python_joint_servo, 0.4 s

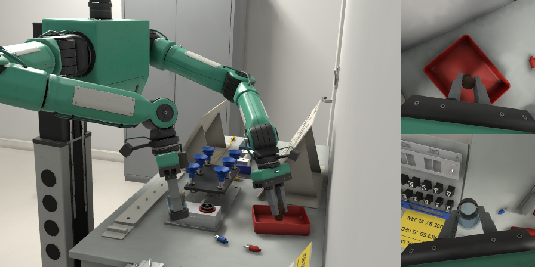R joints 93 74 -109 119 -114 69 -157, 527 -408 149, 28 -10 -95, -44 87 -22, 42. L joints 73 2 -95 64 -119 60 39, 704 -112 47, 34 -18 -92, -50 -87 -1, 22. Torso joints 733. Base. Camera 936 -1284 575, -36 90 -26, 92 38 3
right.servo_j([1.627, 1.289, -1.899, 2.078, -1.994, 1.206, -2.739])
right.gripper.move(0.042)
left.servo_j([1.272, 0.033, -1.650, 1.111, -2.071, 1.047, 0.689])
left.gripper.move(0.022)
torso.move(0.733)
base.move(0.000, 0.000, 0.000)

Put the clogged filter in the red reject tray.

right.gripper.move(0.032)
left.servo_j([1.250, 0.025, -1.658, 1.087, -2.083, 1.024, 0.685])
left.gripper.move(0.000)
